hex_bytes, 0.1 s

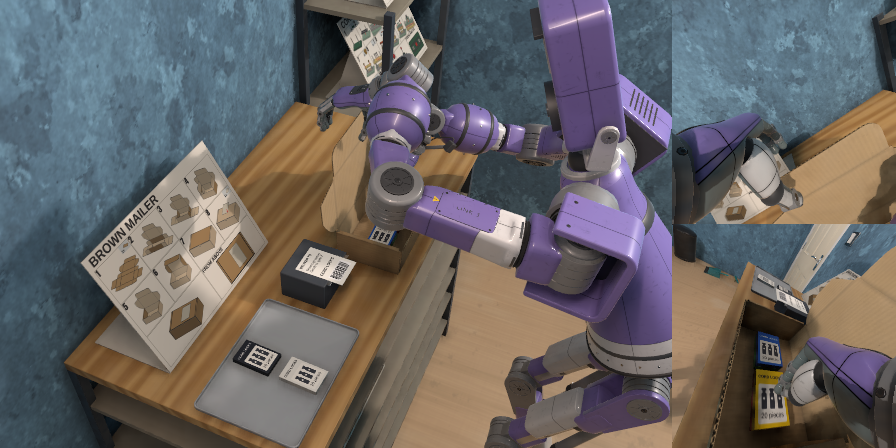R 144 1187 1352, 0 100 0, -77 0 -64, 0, tips 13 50 121, 20 47 124, 5 51 125, -13 50 122. L 18 929 1302, -19 98 7, 90 20 -39, 66, tips 15 -6 124, 21 -87 125, 3 -87 125, -12 -88 122. Base. Camera 2067, 0 68 73, 100 0 0

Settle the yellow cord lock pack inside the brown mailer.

800800800800800800FF98128327CE7F77E27E47FA7E27E98008008008008008008008008004ED800800800800800800800800800800800800800800800
